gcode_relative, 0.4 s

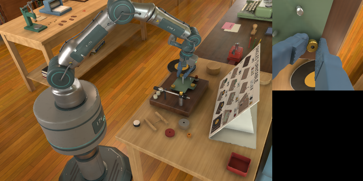R 559 293 71, -23 8 -97, -92 32 24, 18. Base. Camera 663 -803 876, -25 73 -63, 97 24 -10

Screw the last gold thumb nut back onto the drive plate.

G91 G1 X6.0 Y5.2 Z-0.1 A-0.1 B-0.2 C-51.3 S12.8
